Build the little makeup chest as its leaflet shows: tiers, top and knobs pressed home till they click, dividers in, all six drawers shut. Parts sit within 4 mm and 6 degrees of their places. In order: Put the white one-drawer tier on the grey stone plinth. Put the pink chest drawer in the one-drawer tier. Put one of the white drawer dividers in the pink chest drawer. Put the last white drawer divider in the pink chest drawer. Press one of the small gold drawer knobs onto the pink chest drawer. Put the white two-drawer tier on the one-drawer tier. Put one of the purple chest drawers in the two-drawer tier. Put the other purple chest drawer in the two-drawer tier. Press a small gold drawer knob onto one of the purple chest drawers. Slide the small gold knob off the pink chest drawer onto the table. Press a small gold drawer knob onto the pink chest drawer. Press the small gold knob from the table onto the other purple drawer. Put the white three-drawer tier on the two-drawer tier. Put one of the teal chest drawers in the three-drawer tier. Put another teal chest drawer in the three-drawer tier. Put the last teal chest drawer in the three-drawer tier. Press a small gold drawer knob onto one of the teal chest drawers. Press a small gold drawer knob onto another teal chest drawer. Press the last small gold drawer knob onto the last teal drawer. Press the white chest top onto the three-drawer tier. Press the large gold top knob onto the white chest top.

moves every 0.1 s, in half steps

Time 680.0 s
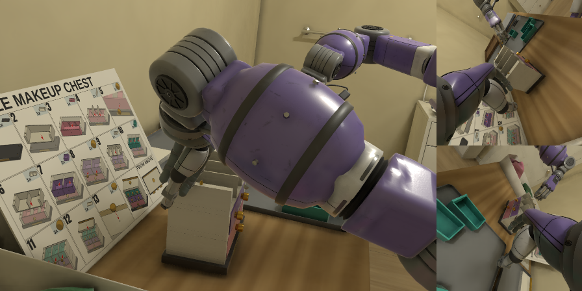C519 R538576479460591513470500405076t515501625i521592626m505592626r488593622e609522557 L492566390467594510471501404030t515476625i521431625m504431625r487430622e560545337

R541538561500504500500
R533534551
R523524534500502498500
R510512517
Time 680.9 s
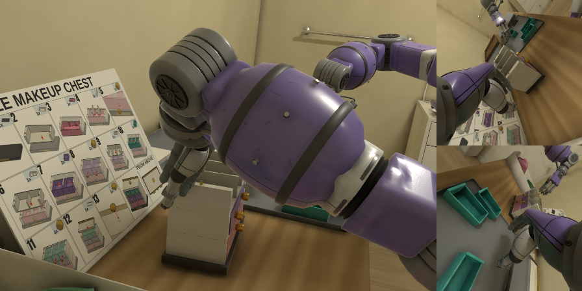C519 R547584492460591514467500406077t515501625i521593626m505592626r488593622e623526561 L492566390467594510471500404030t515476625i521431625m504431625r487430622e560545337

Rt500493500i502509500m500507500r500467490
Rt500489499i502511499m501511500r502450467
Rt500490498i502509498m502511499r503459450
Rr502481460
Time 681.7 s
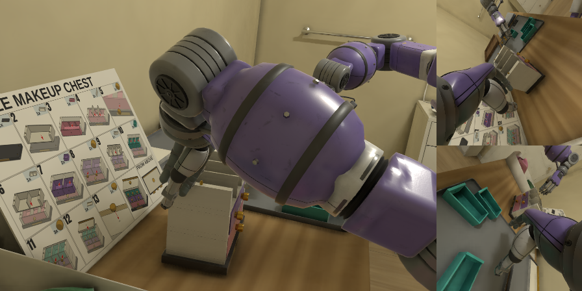C519 R547584492460591514467500406096t515487623i524604625m506606625r490539568e622526561 L492566390467594510471500404030t515476625i521431625m504431625r487430622e560545337

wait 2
B499500500
B492503500
B479507500
B464511500
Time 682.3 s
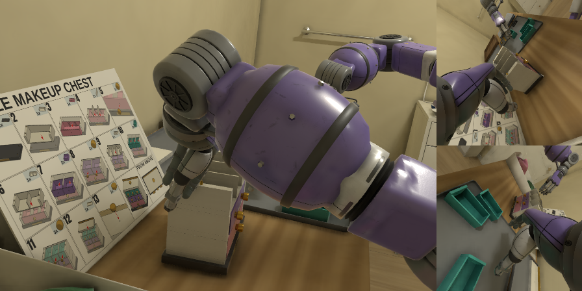C519 R550585490461591514467500406096t515487623i524604625m506606625r490540566e626526559 L494566388468594510471500404030t515476625i521431625m504431625r487430622e563545335

B452514500
B446516500
B446516500
B450515500
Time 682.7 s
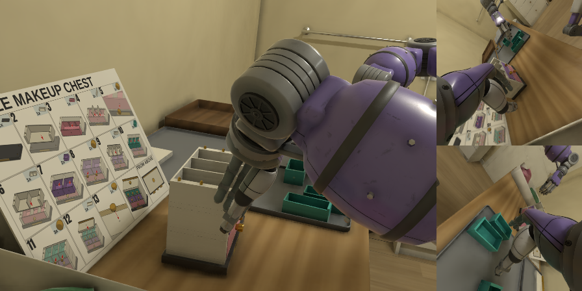C519 R570584477460591514467500406096t515487623i524604625m506606625r490540566e645526547 L514566375467594510471500404030t515476625i521431625m504431625r487430622e582545322

B460512500
B473508500
B488504500
hold
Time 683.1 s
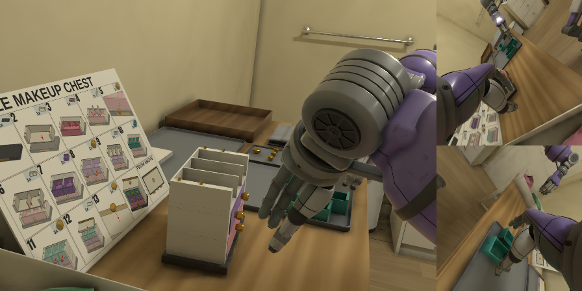C519 R581584470460591514467500406096t515487623i524604625m506606625r490540566e656526539 L526565367467594510471501404030t515476625i521431625m504431625r487430622e594545315

hold
hold
hold
hold
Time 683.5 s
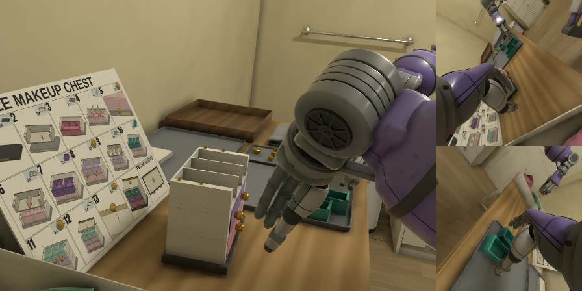C519 R580584470460591514467500406096t515487623i524605625m506606625r490540566e655526540 L525566368467594510471500404030t515476625i521431625m504431625r487430622e593545315

hold
hold
hold
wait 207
R500508500t500505501i500499500m500498500
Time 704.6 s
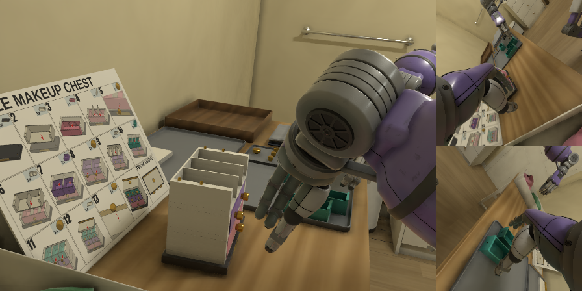C519 R580584470460591514467500406096t515487623i524605625m506606625r490540566e656526540 L525566368467594510471500404030t515476625i521431625m504431625r487430622e593545315

R498516500t500512502i500493501m500492501
R498524501t500517501i500489500m500487500
R497528503t500514500m500488500
R498530501t500510500i500496498m500488500
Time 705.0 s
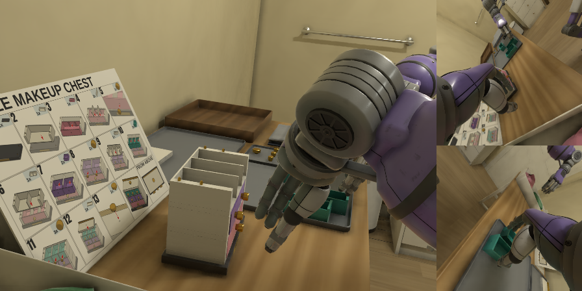C519 R580589470460591514467500406074t515504624i523592626m506594625r490540566e655528539 L525566368467594510471500404030t515476625i521431625m504431625r487430622e593545315

R496528499i500494499m500495500
R498526500t500502500i500495500m500495500
R498522500i500495500
R498520500t500506500i500499500m500497500r500500499
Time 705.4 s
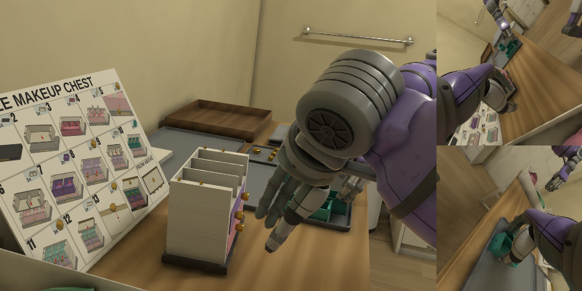C519 R579594470460591514467500406063t515508624i523587625m506587625r490540566e653530539 L525566368467594510471500404030t515476625i521431625m504431625r487430622e593545315

R498520501t501500500i500498500m500499500
R500520500t500499500
R502518500
R500512500r500500501
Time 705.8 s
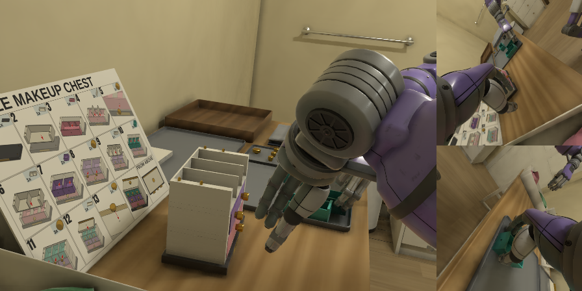C519 R579598470460591514467500406061t515509624i523585625m506585625r490540566e653532539 L525566368467594510471500404030t515476625i521431625m504431625r487430622e593545315

R500508500
R500504500
R500502500
hold
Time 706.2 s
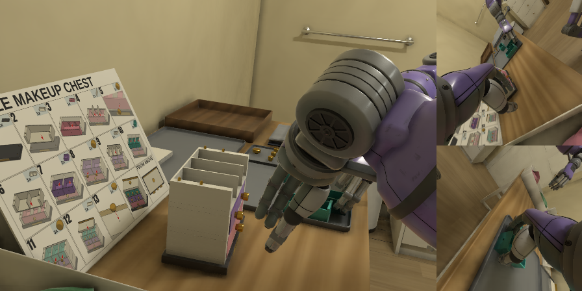C519 R579600470460591514467500406062t515509624i523585625m506585625r490540566e653533539 L525566368467594510471500404030t515476625i521431625m504431625r487430622e593545315

hold
R500500502t500503500i500497500m500497500
Rt500505500i500495500m500495500
Rt500505500i500495500m500495500
Rt500505500i500495500m500495500
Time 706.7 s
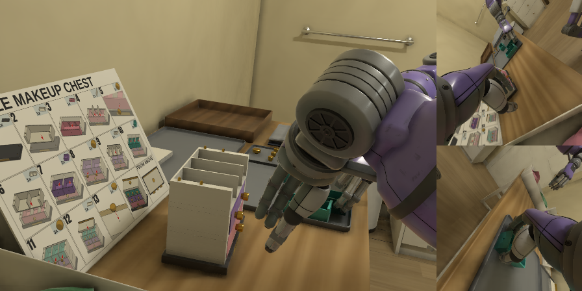C519 R579600471460591514467500406052t515513624i523580625m506581625r490540566e653533539 L525566368467594510471500404030t515476625i521431625m504431625r487430622e593545315

Rt500504500i500495500m500495500
Rt500504500i500495500m500495500
Rt500504500i500495500m500495500
Rt500499500i501500500m500499500
Rt500508499i500497499m500497499r500500499
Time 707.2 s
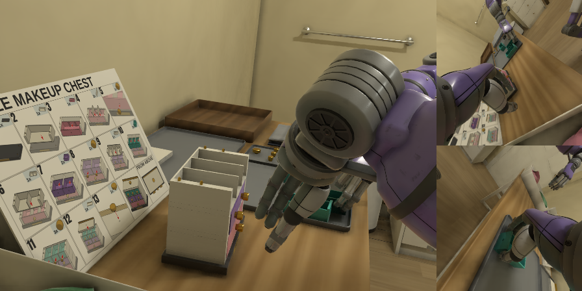C519 R579600471460591514467500406046t515515624i524576625m506576626r490540566e653533539 L525566368467594510471500404030t515476625i521431625m504431625r487430622e593545315

Rt501516498i499494499m500494498r500500497
Rt502522496i499491498m500491497
Rt502520496r500500497
Rt501521496i499489499m500489498r500500497
Rt501520496
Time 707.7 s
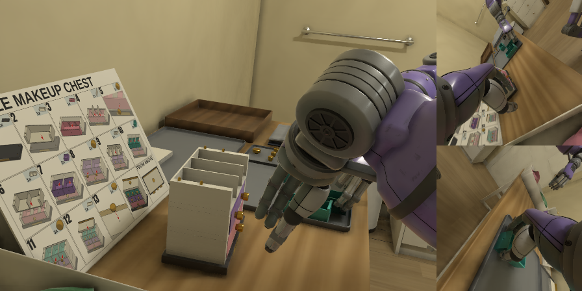C519 R579600471460591514467500406043t515518624i524575625m507576625r490541562e653533539 L525566368467594510471500404030t515476625i521431625m504431625r487430622e593545315

Rm499489497r500500497
hold
Ri499489498r500501497
R500496500
R500492500
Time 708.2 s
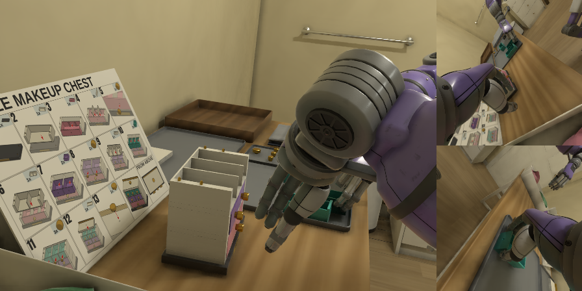C519 R579599471460591514467500406043t515517624i523575626m506575625r490541558e653533539 L525566368467594510471500404030t515476625i521431625m504431625r487430622e593545315

R500488500m500490497r500501498
R500484502
R501476502
R502468500
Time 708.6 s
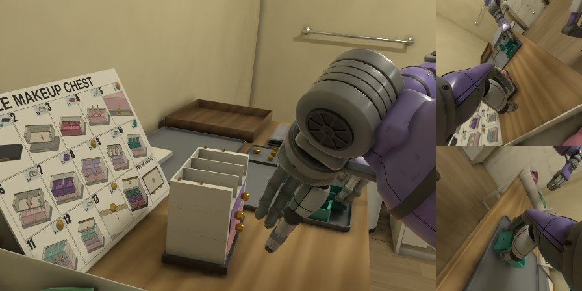C519 R579596471460591514467500406043t515517624i524575626m506575625r490542556e654531539 L525566368467594510471500404030t515476625i521431625m504431625r487430622e593545315

R497464495e498478500
R491462488
R483464478
R475468466500498500500
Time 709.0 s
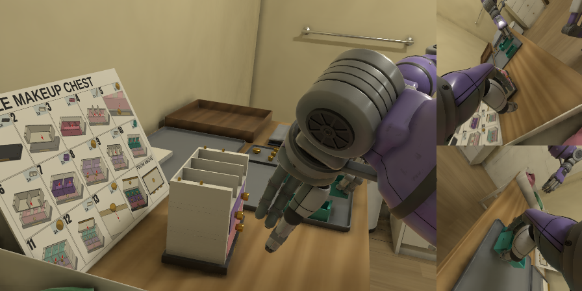C519 R577588468460591514467500406043t515517624i524575626m506575625r490542556e651527539 L525566368467594510471500404030t515476625i521431625m504431625r487430622e593545315

R464470451500496500500
R457472439
R454474434500496500500e422482464
R454474434
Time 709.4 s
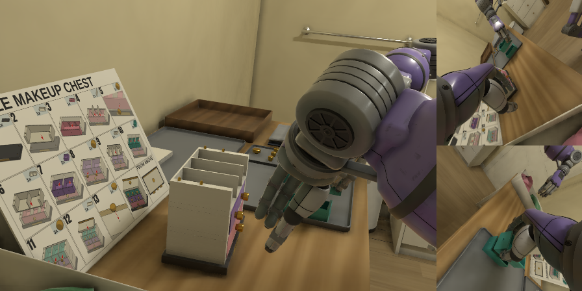C519 R569582456460591513470500405043t515517624i524575626m506575625r490542556e636524533 L525566368467594510471500404030t515476625i521431625m504431625r487430622e593545315

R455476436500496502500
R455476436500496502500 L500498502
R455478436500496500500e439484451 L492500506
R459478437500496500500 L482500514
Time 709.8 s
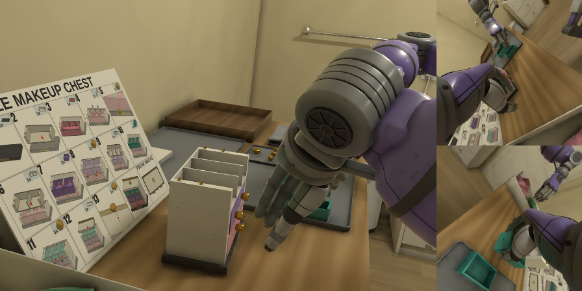C519 R559577443460591512472500404043t515517624i524575626m506575625r490542556e622521523 L524566368467594510471500404030t515476625i521431625m504431625r487430622e592545316

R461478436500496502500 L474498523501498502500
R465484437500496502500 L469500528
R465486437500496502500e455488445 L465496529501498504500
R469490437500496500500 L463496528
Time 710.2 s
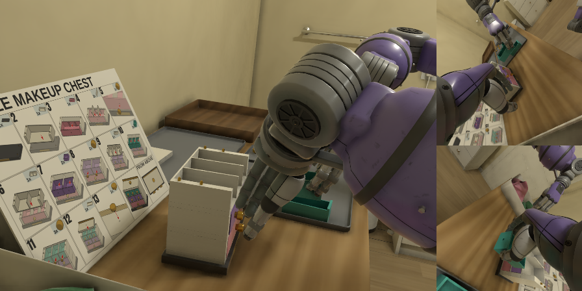C519 R551573429459591511475500403042t515517624i524575626m506575625r490542556e612519511 L518565374466593510472501404030t515476625i521431625m504431625r487430622e587545322

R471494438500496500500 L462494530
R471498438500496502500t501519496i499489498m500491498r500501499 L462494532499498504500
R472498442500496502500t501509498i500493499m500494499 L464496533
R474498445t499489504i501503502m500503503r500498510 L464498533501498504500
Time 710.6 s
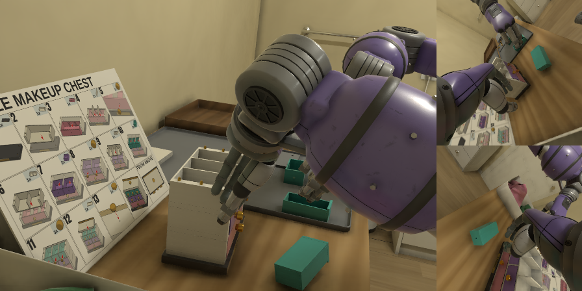C519 R545573416459591510478500403008t516539620i523562623m506563622r490543556e604519499 L510564380464593510473500404030t515476625i521431625m504431625r487430622e581544330

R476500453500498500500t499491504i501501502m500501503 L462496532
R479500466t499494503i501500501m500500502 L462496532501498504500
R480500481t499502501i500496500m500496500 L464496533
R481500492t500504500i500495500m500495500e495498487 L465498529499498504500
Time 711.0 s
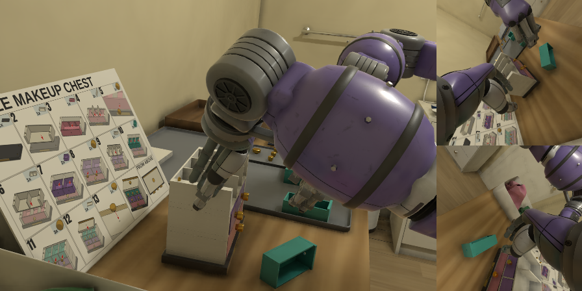C519 R540573408459591510479501402016t515532624i524562625m506563625r490541566e600521491 L502564387462592510474500403030t515476625i521431625m504431625r487430622e575542340

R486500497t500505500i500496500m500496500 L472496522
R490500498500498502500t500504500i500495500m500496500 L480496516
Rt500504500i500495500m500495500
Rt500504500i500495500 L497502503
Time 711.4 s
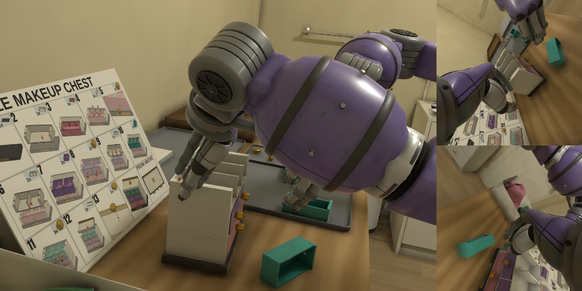C519 R537573408459591509479500402005t515537624i524557625m506558625r490541566e599520490 L497563391461592510475500403030t515476625i521431625m504431625r487430622e572541345

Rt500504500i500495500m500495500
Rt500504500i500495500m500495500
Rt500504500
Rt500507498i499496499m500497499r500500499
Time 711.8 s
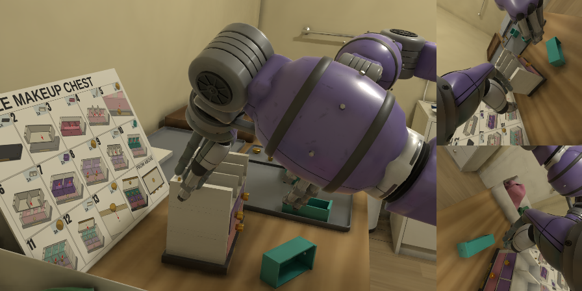C519 R537573408458591509479500402000t515541625i524551626m506552625r490541566e600521490 L497563391461592510475500403030t515476625i521431625m504431625r487430622e572541345

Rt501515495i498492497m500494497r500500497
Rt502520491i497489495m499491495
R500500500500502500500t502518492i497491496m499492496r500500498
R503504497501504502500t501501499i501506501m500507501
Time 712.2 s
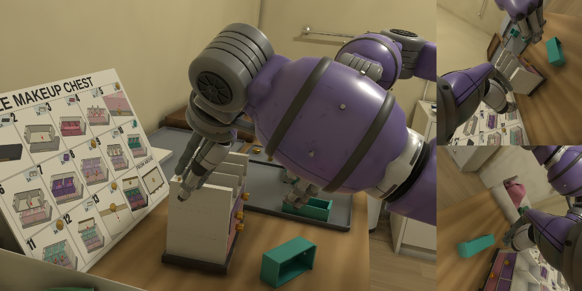C519 R537573408459591509479500402000t515545623i524550625m506550625r490541563e600520490 L497563391461592510475500403030t515476625i521431625m504431625r487430622e572541345

R508508494504508507500t500467504i502532504m501535504r500500502
R513514489506512510500t499448501i502549500m501548502r500500503
R517516488507516512500t500450499i500540499m500545499
R518516486509518514500t500470496i497527495
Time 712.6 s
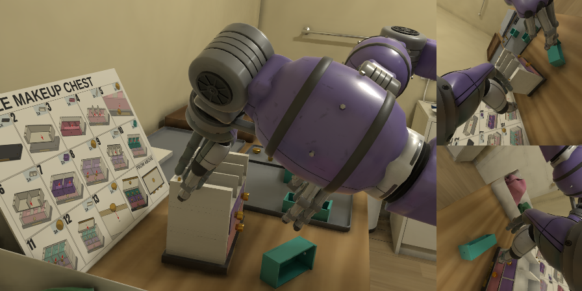C519 R540575406454587517471503404080t514500626i526595627m507596628r490541566e599519488 L497563391461592510475500403030t515476625i521431625m504431625r487430622e572541345

R516514483509518516500
R518516484509518514500m500503499
R518518486509518514500
R515518487509516514500e492504465
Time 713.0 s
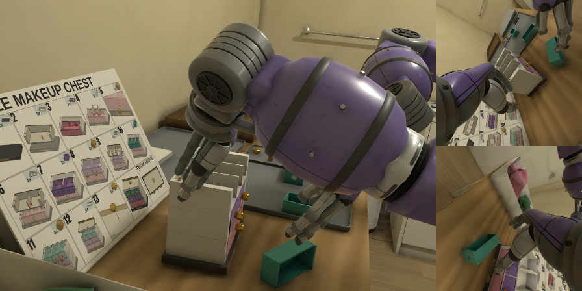C519 R543578403448580529458505410096t515489623i523606624m506606626r490541566e597520482 L497563391461592510475500403030t515476625i521431625m504431625r487430622e572541345

R516520485509516514500
R513522487509518514500e491526461
R513524489509518514500e492546463
R508526492509518516500e494556464
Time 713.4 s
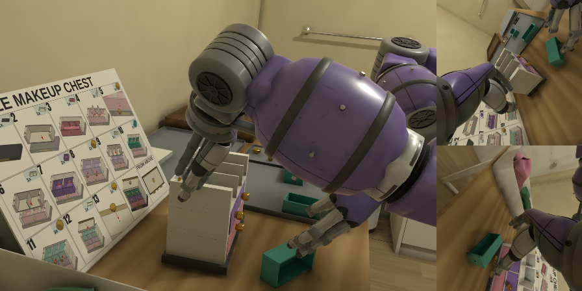C519 R546582401444573539447505415096t515488623i523606624m506606625r490541566e595526474 L497563391461592510475500403030t515476625i521431625m504431625r487430622e572541345

R504528493509518516500e496556464
R503534495511518515500e500560463
R501532496511516515500e504558464
R499532498509516514500e506558464
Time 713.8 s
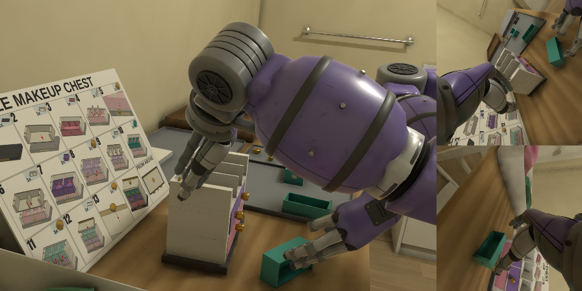C519 R546588400443563553435504424096t515488623i523606624m506606625r490541566e595538466 L497563391461591510475500403030t515476625i521431625m504431625r487430622e572540345

R498534500509518514500e508558467 L500502500
R498526500507514512500e509546471
R500518498506508510500
R500510500503504505500
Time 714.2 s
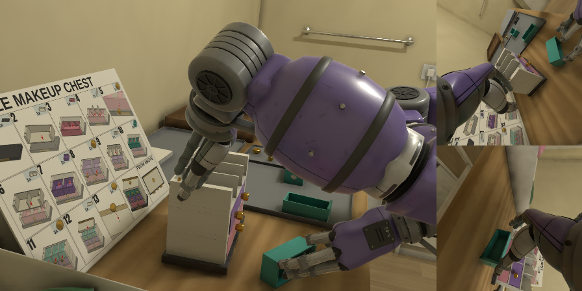C519 R546594401443555562427502431096t515488623i523606624m506606625r490541566e597547461 L497563391461592510475500403030t515476625i521431625m504431625r487430622e572541345

hold
hold
hold
hold
R497502503e505516505
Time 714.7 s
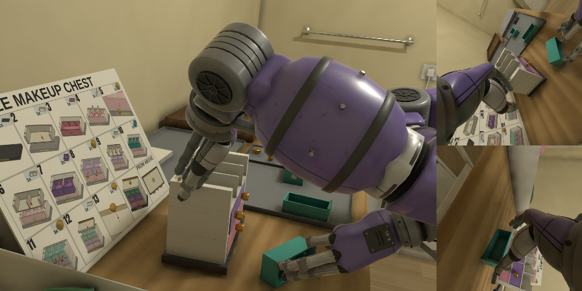C519 R546594401443554562427502432096t515488623i523606624m506606625r490541566e597547460 L497563391461592510475500403030t515476625i521431625m504431625r487430622e572541345

R494506507
R491510510e506520510
R489512512
R489512512e506520512
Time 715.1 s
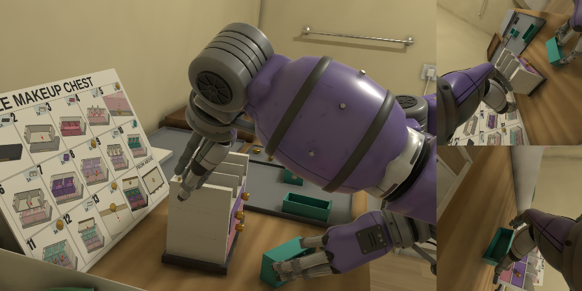C519 R544596403443554562427502432096t515488623i523606624m506606625r490541566e598551462 L497563391461592510475500403030t515476625i521431625m504431625r487430622e572541345

R489510512
R489512512e508522510
R489512512500500502500
R489512512e508522510
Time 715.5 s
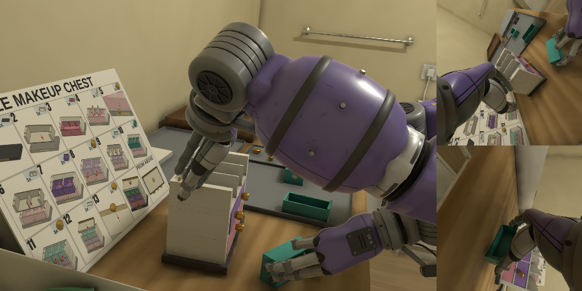C519 R542599405443554562427502432096t515488623i523606624m506606625r490541566e599555464 L497563391461592510475500403030t515476625i521431625m504431625r487430622e572540345

R489512512
R492510508e506520508
R494506507
hold
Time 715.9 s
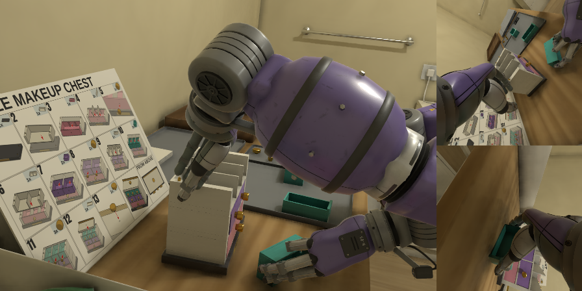C519 R540601407443554562427501432096t515488623i523606624m506606625r490541566e601559466 L497563391461592510475500403030t515476625i521431625m504431625r487430622e572541345

Re504506501
hold
hold
hold
Rt500504501i500495501m500495500
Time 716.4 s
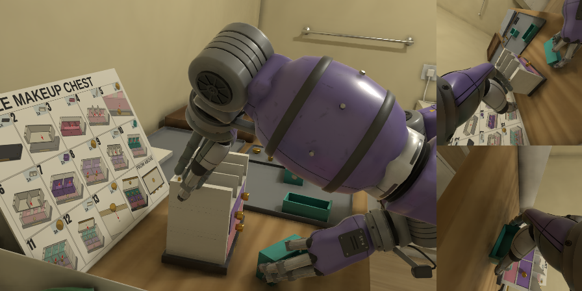C519 R540601407443554562427501432096t515488623i523606624m506606625r490541566e601560466 L497563391461592510475500403030t515476625i521431625m504431625r487430622e572541345

R499500498e505510497
Rt500504501i500498501m500495500
Rm500500499
Rt500510503i500493502m500497501r500500499
